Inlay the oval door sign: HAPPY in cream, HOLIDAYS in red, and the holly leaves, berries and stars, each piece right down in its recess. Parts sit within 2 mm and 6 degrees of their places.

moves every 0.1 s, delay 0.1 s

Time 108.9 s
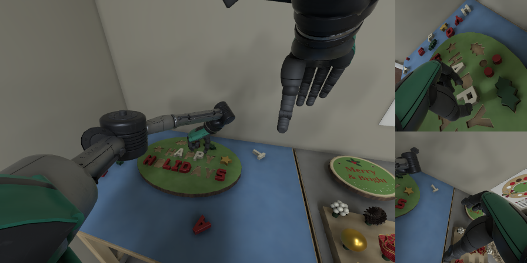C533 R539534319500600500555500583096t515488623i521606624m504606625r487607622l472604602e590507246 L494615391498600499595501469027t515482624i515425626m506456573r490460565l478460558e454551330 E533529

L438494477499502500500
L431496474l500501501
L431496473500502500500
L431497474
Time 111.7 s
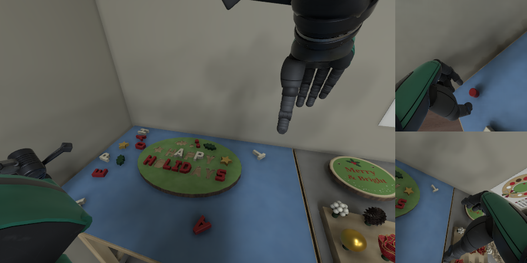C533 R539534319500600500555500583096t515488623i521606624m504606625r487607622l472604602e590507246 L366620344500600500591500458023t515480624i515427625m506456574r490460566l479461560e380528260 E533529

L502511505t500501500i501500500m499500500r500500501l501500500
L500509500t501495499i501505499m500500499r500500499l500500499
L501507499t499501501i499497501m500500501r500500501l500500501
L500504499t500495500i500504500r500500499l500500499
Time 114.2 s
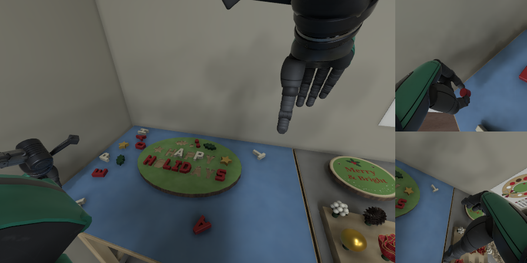C533 R539534319500600500555500583096t515488623i521606624m504606625r487607622l472604602e590507247 L372614349499600499589500454005t515467625i515437626m507456568r490460561l479460555e380529262 E533529

L562494534500514500500m500500497r500499498l500499498
L562496534500514500500
L562495534500514500500
L562496534500514499500r499499499
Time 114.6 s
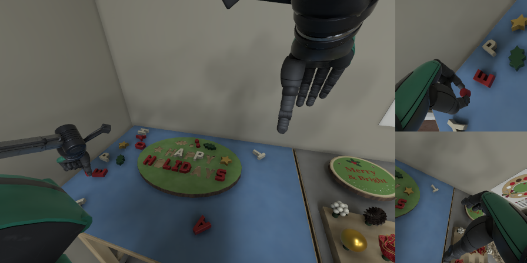C533 R539534319500600500555500583096t515488623i521606624m504606625r487607622l472604602e590507246 L396611362499600499579500438005t515467625i515437626m507456565r490459558l479459553e382531275 E533529

L561497534500513499500
L561498534500513500500
L562498534501514500500
L562500534501514500500
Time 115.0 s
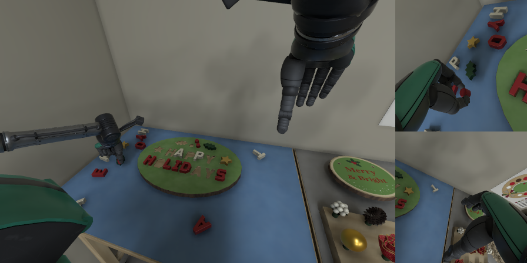C533 R539534319500600500555500583096t515488623i521606624m504606625r487607622l472604602e590507246 L420610376499600499566500425005t515467625i515437626m507456565r490459558l479459552e388536292 E533529

L561501534500514500500
L561501534500514500500
L561502534501513499500e538512537
L562503534501513499500e542510535
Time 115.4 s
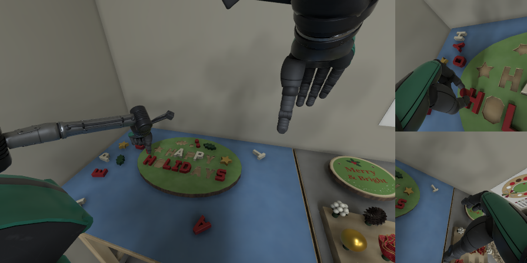C533 R539534319500600500555500583096t515488623i521606624m504606625r487607622l472604602e590507246 L445610390499600498550499413005t515467625i515437626m507456565r490459558l479459552e400542309 E533529

L562502534501514500500e546509533
L560503533501514500500e547508529
L557503532501513500500
L547504527501511500500
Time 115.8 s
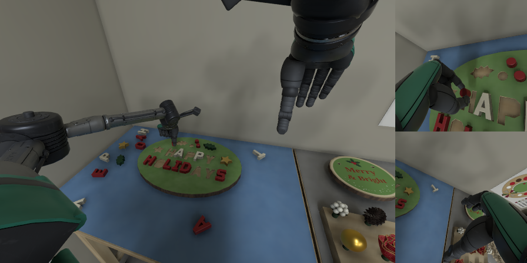C533 R539534319500600500555500583096t515488623i521606624m504606625r487607622l472604602e590507246 L470612404499600498533499405005t515467625i515437626m507456565r490459558l479459552e418546322 E533529

L534506520501508500500
L518510511
L507512505501501499500
L500510502
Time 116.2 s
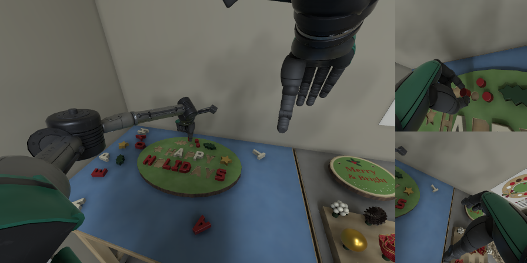C533 R539534319500600500555500583096t515488623i521606624m504606625r487607622l472604602e590507246 L485614412498600498521499402005t515467625i515437626m507456565r490459558l479459552e433549328 E533529

hold
L499502500501500500500
L499500499
hold
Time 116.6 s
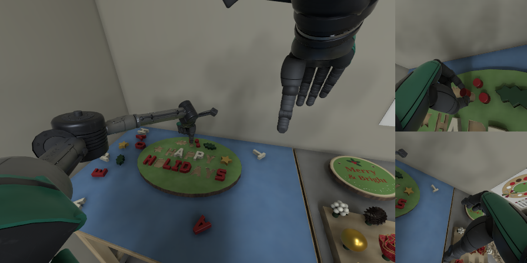C533 R539534319500600500555500583096t515488623i521606624m504606625r487607622l472604602e590507246 L486617413499600499521499402005t515467625i515437626m507456565r490459558l479459552e433550328 E533529

L499499500
L500500500
L501502497500500501500
L502505495501500501500
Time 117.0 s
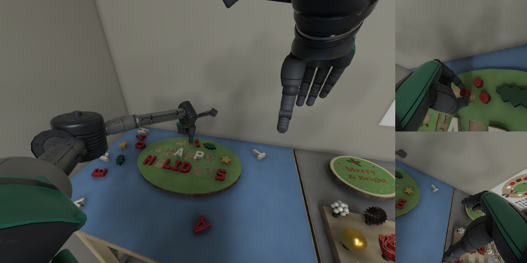C533 R539534319500600500555500583096t515488623i521606624m504606625r487607622l472604602e590507246 L486618412499600500521500402005t515467625i515437626m507456565r490459558l479459552e433550328 E533529

L502507496501500501500
L501507498
L500507500
L500507500
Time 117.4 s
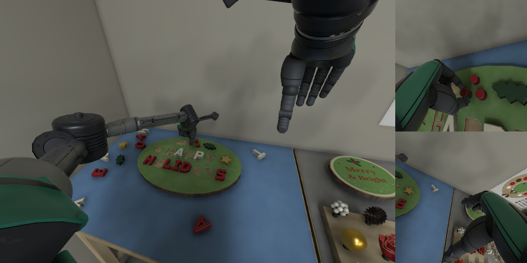C533 R539534319500600500555500583096t515488623i521606624m504606625r487607622l472604602e590507246 L486620411498600500521501402005t515467625i515437626m507456565r490459558l479459552e433551328 E533529

L500505500
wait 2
Lt500494498i501506498r500499500
Lt500498500i500502500
Lt500501500i500499500r500501500
Lt500501500i500499500r500501500
Lt500502500i500498500
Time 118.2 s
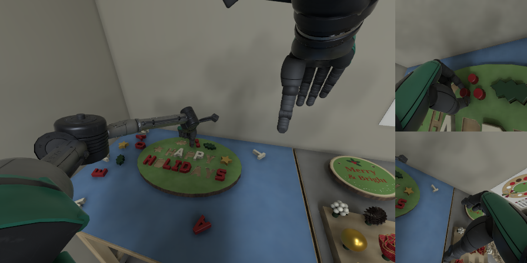C533 R539534319500600500555500583096t515488623i521606624m504606625r487607622l472604602e590507246 L486622411498600500521501402007t515468625i515436626m507456565r490459558l479459552e434552327 E533529

Lt500502500i500498500
Lt500506500i500496500m500500502r500500501l500500501
Lt500507500i500497500r500500502l500500503
Li500499500m500502504r500499504l500501503
Lt500504499m500502505r500500504l500500503
L500497500r500500504l500500502
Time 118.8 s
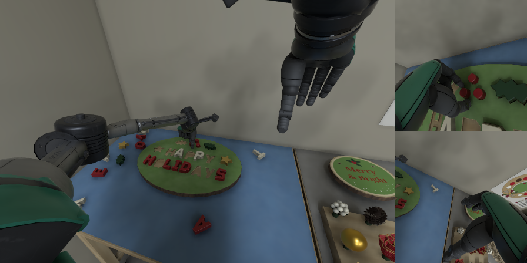C533 R539534319500600500555500583096t515488623i521606624m504606625r487607622l472604602e590507246 L486622411498600500521501402015t515475625i515432626m507457567r490459560l478459555e434552327 E533529

L500489499t500499500r500500502l500500502
L498479498t500498500m500500502r500500502
L492476494r500500502
L482480488500501500500t500498500l500500501
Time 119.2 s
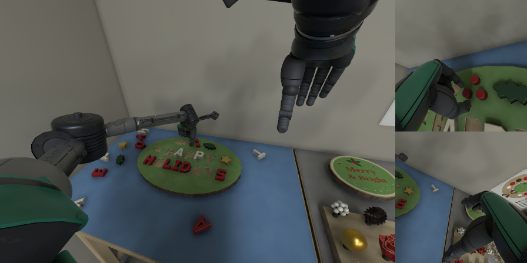C533 R539534319500600500555500583096t515488623i521606624m504606625r487607622l472604602e590507246 L486618411498600500521501402015t515475624i515432626m507458571r490459564l478459557e432550327 E533529

L467487477500502500500m499499501r500501501e459487485
L453493468499502500500r500501501l500501501
L446496462499502500500m500499501
L445498461499502500500m500499501l501501501
